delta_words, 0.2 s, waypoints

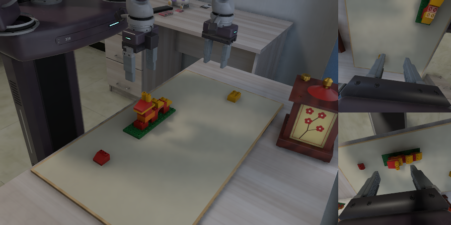R -59 390 765, 0 100 0, 57 0 82, 80. L 169 409 896, 0 100 0, -82 0 57, 49. Base. Camera 583, 3 57 82, 100 -5 0

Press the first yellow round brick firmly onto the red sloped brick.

R left 5 up 24 near 8 tipaway 0 open 5 L right 0 tipaway 0 B500500500
